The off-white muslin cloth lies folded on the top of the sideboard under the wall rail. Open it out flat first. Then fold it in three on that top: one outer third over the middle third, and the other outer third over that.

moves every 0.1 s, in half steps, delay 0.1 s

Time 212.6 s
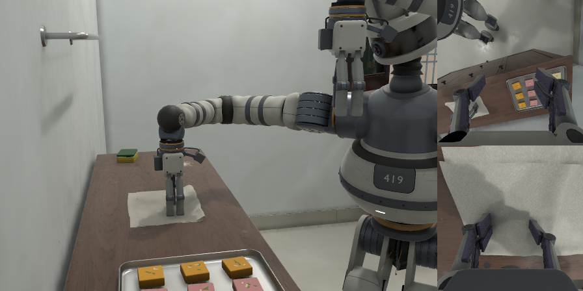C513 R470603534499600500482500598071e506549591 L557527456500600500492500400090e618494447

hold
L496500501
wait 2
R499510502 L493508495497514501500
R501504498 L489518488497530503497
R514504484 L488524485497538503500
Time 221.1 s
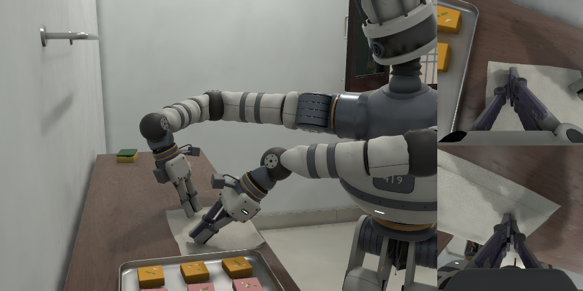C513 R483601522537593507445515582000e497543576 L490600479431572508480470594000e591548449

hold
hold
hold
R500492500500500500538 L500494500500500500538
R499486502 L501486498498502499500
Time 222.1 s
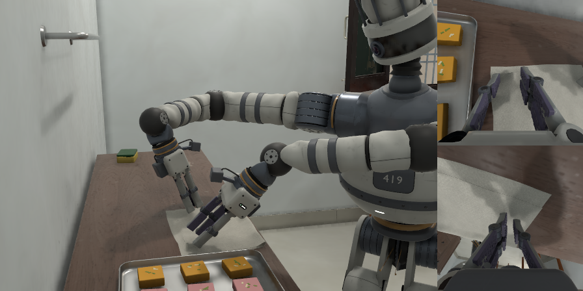C513 R482598525537593507455512588023e498543578 L490598477431572508489479597038e592545449

R500502500 L500502500
R500508500 L500510500
R500514500 L500514500
R500516500 L500516500
R500512500 L500510500
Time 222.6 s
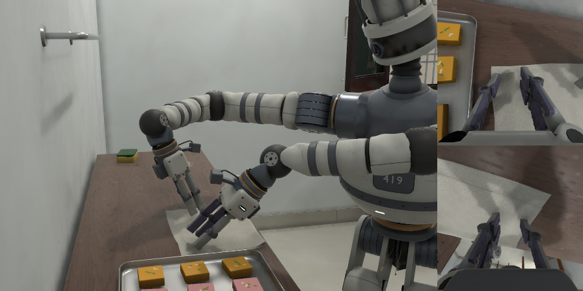C513 R482599526537593507455511589038e498543578 L489599477431572508489479597038e592547449

L500506500
hold
hold
R500502500500502500490 L500502500500500500491
hold
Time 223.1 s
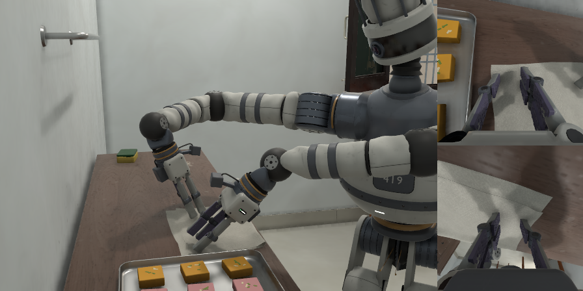C513 R482601526537593507455511589038e498544578 L489600477431572508489479597038e592548449

hold
hold
L500502500500500500497
hold
R500502500500498500490 L499502497501498498492
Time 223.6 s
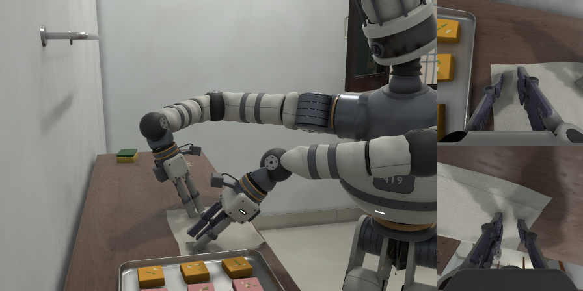C513 R482601526537593507456511589028e498544578 L490600477431572508490479597026e592548449

R499502497498490499500 L500502500505494498500
R499502496496484501490 L502502501510488497491
R501500492494484500500 L502502507511488498500
R501500490494488498495 L501502509509490499495
R502500488496492499500 L500502513504494499495
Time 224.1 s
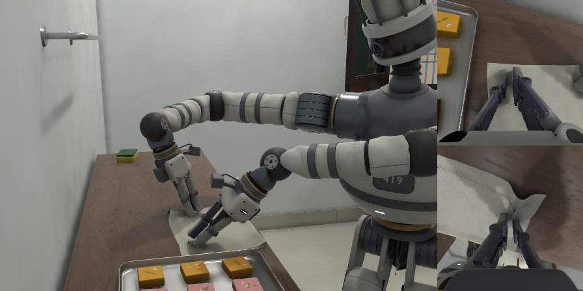C513 R482601524537593507447515583006e498543577 L490600478431572509482472594006e591548449

R501502490 L500502511
R501502490 L499502510
R501502492 L499502508
hold
hold
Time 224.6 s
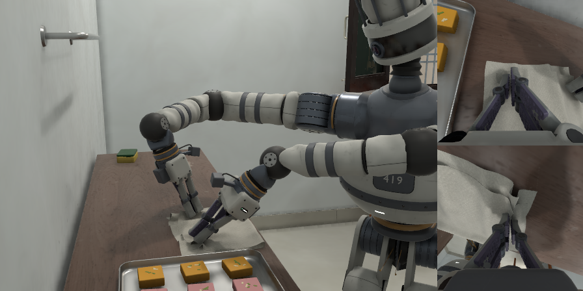C513 R483601522537593507445516582002e497543575 L490600481431572508481471594002e591548450

hold
hold
R506486500 L506484502
R512470502 L511468504e507484486
R516458503 L514456503
R516458503 L516458503
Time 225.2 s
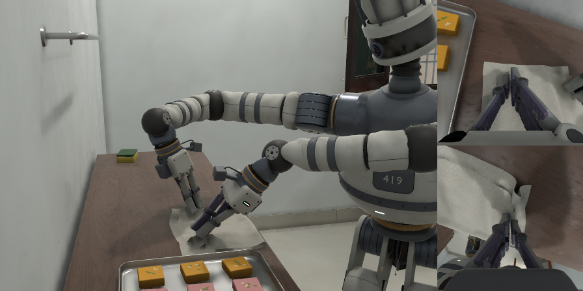C513 R484597522536593507445516582002e497543576 L491596481431572508481471594002e591546449

R514460503 L512458502
R512466502 L512466502
R508480501 L508480501
R502494501
R500500500
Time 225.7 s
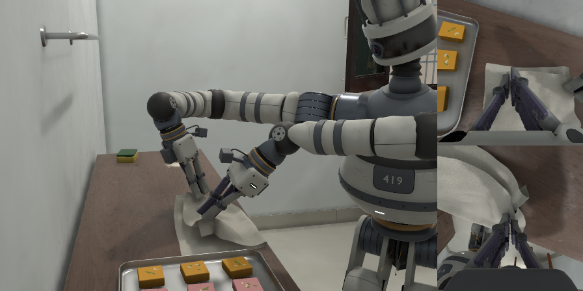C513 R487589523536593506445516582002e498542578 L494588482431572508481471594002e593539446

L497500501
hold
L500500500
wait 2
R490520499
R482540498
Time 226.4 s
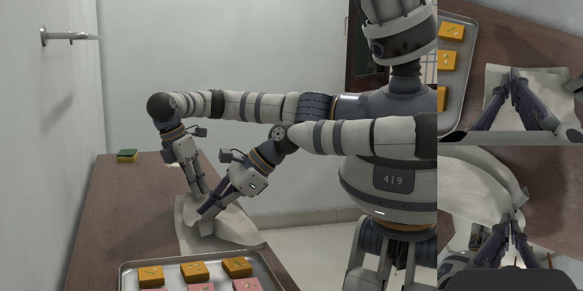C513 R487589523537593507445516582002e498542578 L494588482431572508481471594002e593539446

R478548496
R480544495
R490536499
R496528501499500502511
R500516500
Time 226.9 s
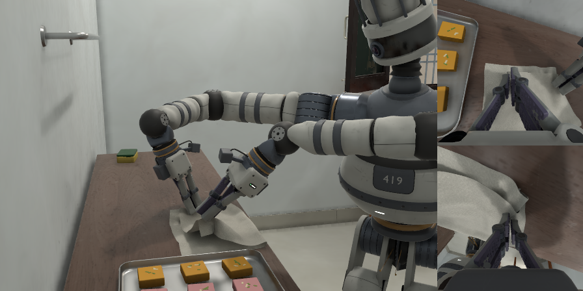C513 R483600522537593507445516582002e497543575 L494588482431572508481471594002e593539446

R500506500
hold
hold
hold
R500500500500500500512
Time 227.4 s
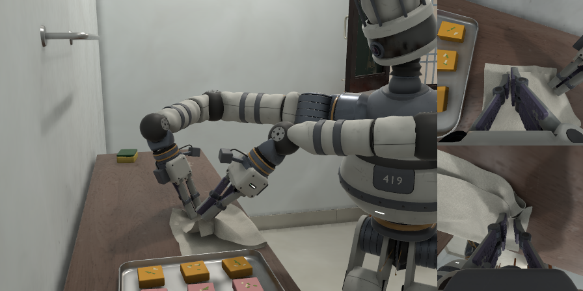C513 R483601522537593507445516582013e497543576 L494588482431572508481471594002e593539446

R499500504
R497502508502500501515
R496502511
R497502514502504501500
R497502514504514499500
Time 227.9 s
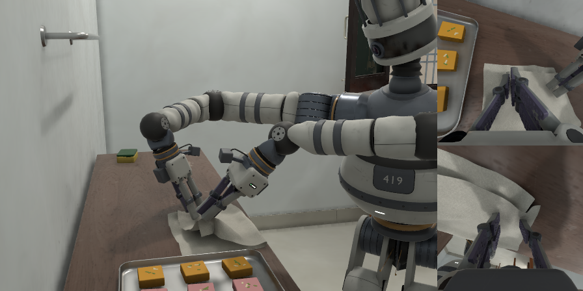C513 R482601524536593507445515582038e498543577 L494588482431572508481471594002e593539446

R498502512508522501500
R499502508508518501500
hold
hold
R500500500
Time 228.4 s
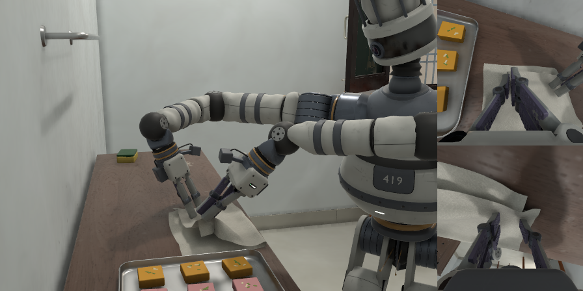C513 R482601526537593507455511589038e498544578 L494588482431572508481471594002e593539446

hold
hold
hold
R500500500500500500490
hold
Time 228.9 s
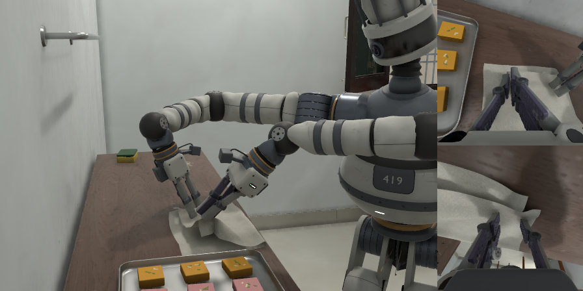C513 R482601526537593507455511589038e498544578 L494588482431572508481471594002e593539446

hold
hold
hold
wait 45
R500500500500498500490
R501502498496492501500
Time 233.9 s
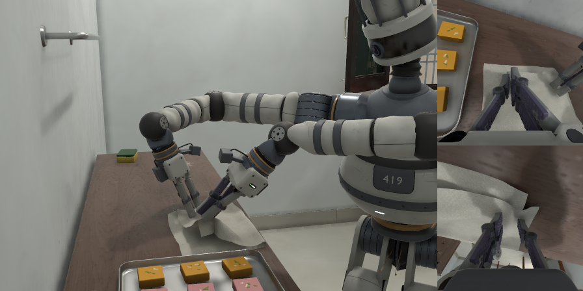C513 R482601526537593507455511589028e498544578 L494588482431572508481471594002e593539446

R500502494494484500490
R501500492492484497500
R501502490494488498500
R501502490496492499490
R502500488500496500491
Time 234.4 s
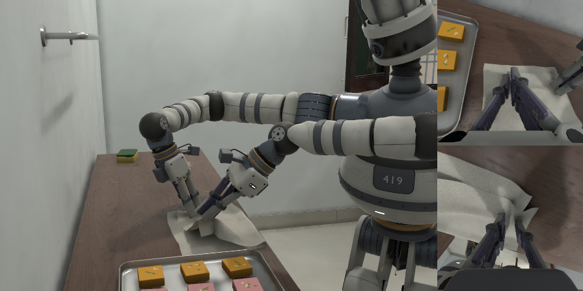C513 R482601524537593507447515583018e498543577 L494588482431572508481471594002e593539446

R503500491500500500494
R503500492
hold
hold
hold
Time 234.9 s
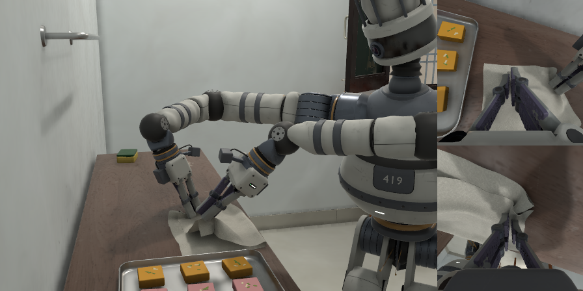C513 R483601522537593507445515582004e497543575 L494588482431572508481471594002e593539446

R500500500500500500509
hold
hold
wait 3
R499500502500500500512
R498500506
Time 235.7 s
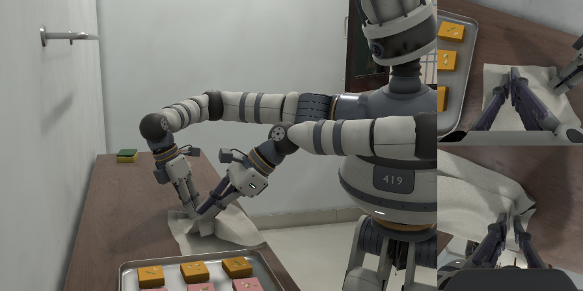C513 R483601522537593507445516582016e497543575 L494588482431572508481471594002e593539446

R497500509500500500515
R498502512
R497504514502506501500
R497502514508518503500
R498502512510522501500
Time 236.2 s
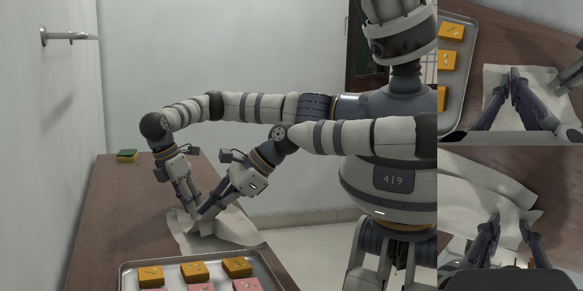C513 R482601524537593507446515583038e498543577 L494588482431572508481471594002e593539446

R500502506506514500500
R501490503502504501504 L506494500
R500468500 L519482500
R498450495499502504515 L535470502501500498500e519482475
R492444487499506508500 L552462503502500494500e525476471
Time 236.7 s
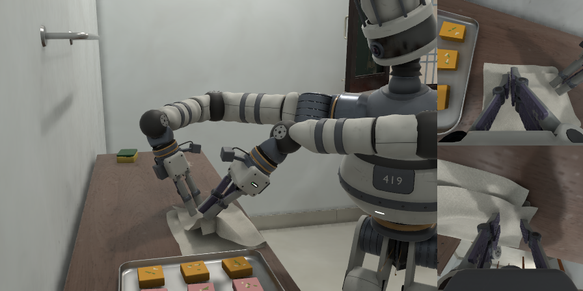C513 R482596526536593507455511589048e498543578 L497585482431572508481471594002e596537443

R486452474500510517517 L564464506503500491500e530468468
R478460460500514525500 L575464510503500484500e531462471
R479474452500516530520 L583474510503500480500e530466475
R482484449498518529500 L587484512504500478500e529472476
R491496448498518525511e491494478 L585502513504500476500e526482480
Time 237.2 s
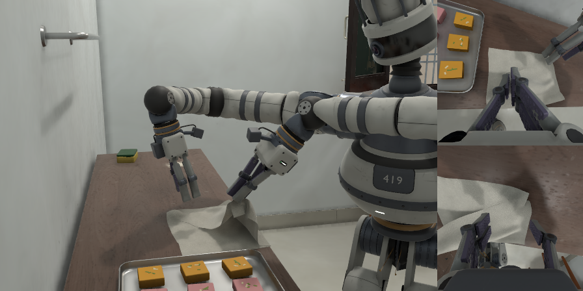C513 R478586518520598504463504593081e497540575 L513577483438578509478471593002e602530436

R498508451497518520500 L584520515505500474500e521492482
R502516452498518516507 L582532514505500474500e516498484
R504516459497516516500 L578542513505500474500e514506484
R505514468498512512500 L570548512504500476500e509514486
R504510478498506506500 L560550511504502478500
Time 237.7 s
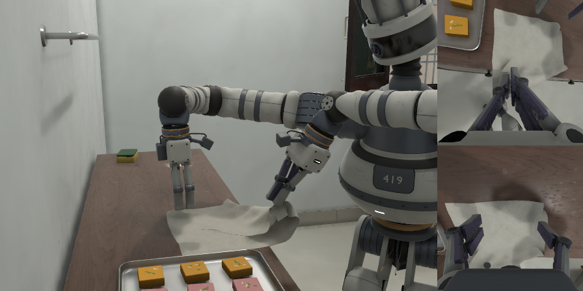C513 R477588505501600501479499598100e495538568 L536584487456589513471473592002e608529430

R500508487 L552556510504502482500
L543558509503500484500
L540556508503500484500
L533550508503500486500e499526497
L524536504501500490500e499522497
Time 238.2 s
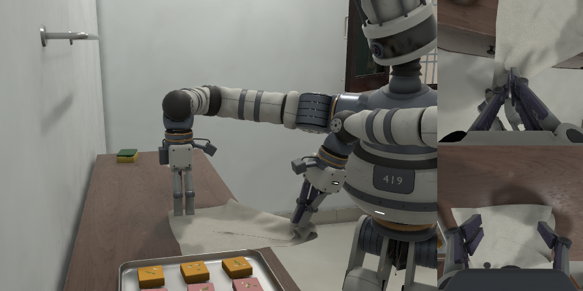C513 R478590502500600500481500598100e494538567 L548598489469594516468474591002e609534429

hold
hold
L500500500
hold
hold
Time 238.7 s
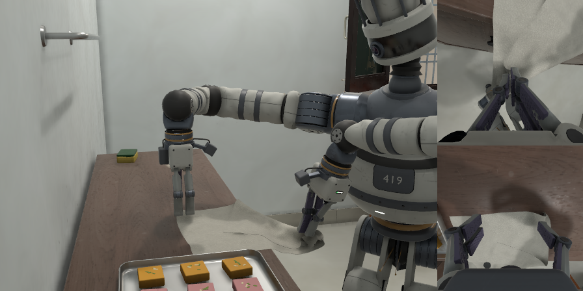C513 R478590502500600500481500598100e494538567 L551601490472595516467475591002e609536429

hold
R516514497 L496508499
R531528492 L492518497
R540540489 L491526497
R542542489 L491526497
